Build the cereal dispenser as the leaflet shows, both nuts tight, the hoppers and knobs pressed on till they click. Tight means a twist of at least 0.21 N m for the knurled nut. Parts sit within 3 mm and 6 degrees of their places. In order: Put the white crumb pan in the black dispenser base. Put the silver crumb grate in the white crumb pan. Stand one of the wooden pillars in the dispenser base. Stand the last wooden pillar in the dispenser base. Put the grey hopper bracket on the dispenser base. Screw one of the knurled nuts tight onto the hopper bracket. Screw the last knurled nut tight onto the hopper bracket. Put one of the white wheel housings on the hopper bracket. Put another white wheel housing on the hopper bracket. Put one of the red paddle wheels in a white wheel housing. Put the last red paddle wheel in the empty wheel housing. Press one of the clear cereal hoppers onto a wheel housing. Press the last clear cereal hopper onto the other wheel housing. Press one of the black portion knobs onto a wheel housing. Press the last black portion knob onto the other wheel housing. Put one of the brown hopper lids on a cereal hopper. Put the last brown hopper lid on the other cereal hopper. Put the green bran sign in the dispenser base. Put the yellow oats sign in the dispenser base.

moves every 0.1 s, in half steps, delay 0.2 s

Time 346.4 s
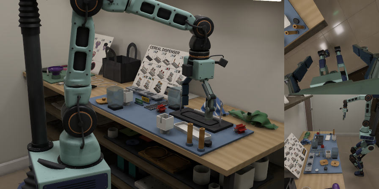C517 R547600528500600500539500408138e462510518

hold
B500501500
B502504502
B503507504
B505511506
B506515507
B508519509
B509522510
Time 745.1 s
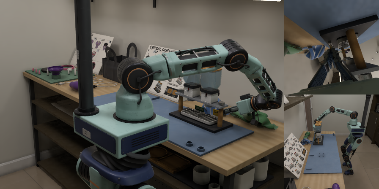C517 R601646654444547568423500436002e582559567

hold
R497502503
R494504507
R492504508
R493504505
hold
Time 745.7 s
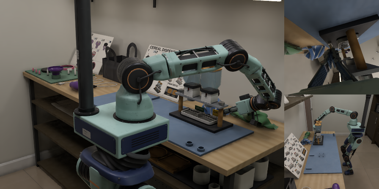C517 R600646655444547568423500436002e582560567

hold
hold
R501502502
hold
hold
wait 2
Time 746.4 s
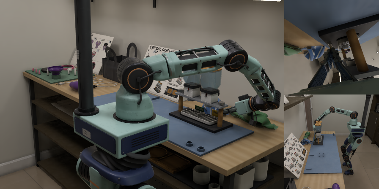C517 R599647655444547568423500436002e582560568

R501502502
R501504502
R500506500503502501500
hold
R500504500503500501500
R502504499
R503504501503500503500
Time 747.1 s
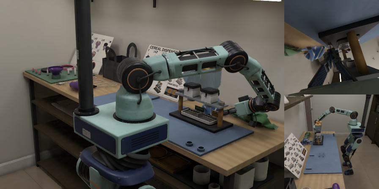C517 R599648655444546569422500437002e582561567

hold
hold
R501500502
hold
hold
R501502502
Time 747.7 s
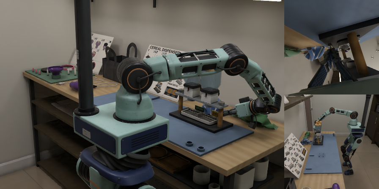C517 R599648655443544569423500436002e583563567

R501504502
R501506502
R500506500
hold
hold
hold
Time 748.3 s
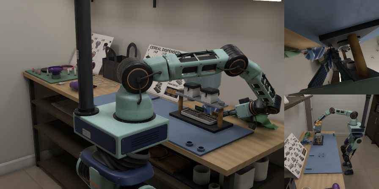C517 R599649655443544570423500437002e583564567

hold
hold
R499502503
hold
hold
R500502500500500500514
R500502500500500500505
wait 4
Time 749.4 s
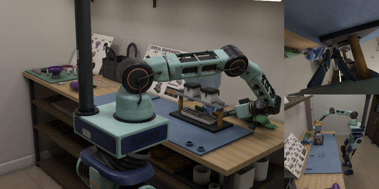C517 R599650655443544570423500437011e583564567

R509494490
R518490480
R525488470
R524488469
R529486464
R536484457
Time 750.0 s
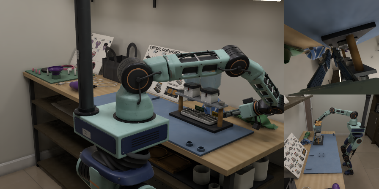C517 R603648650443544570423500437011e583564565

R542478446
R548472437
R548464437499498498500
R539460443497496499540
R530452447497494497540
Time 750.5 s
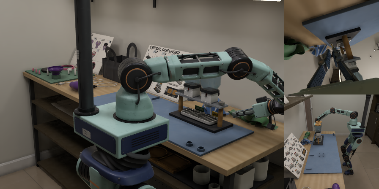C517 R614642636443544570423500437011e585565559

R522446450497494497540
R515438453496492495540
R509438455494490496540
R507438458494490496540
R507442458494490496540
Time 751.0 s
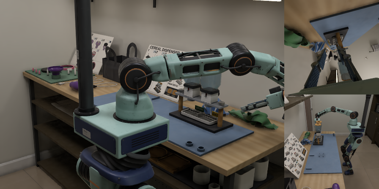C517 R621627623441548565426501432051e585560555

R506452467497492497540
R504468479497494499540
R500486489499496498538
R499496498500498500500
hold
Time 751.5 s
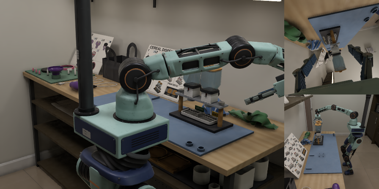C517 R623615614439553558431500427122e584554553

hold
hold
hold
hold
hold
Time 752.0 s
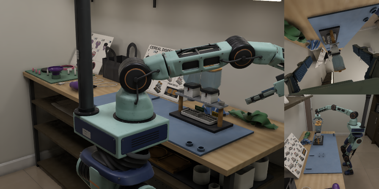C517 R623615614438553558432500427138e584554553

hold
hold
hold
hold
hold
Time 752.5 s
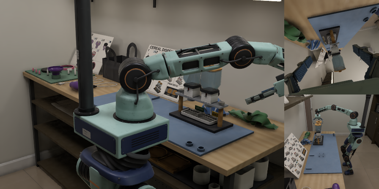C517 R623615614438553558432500427138e584554553

done
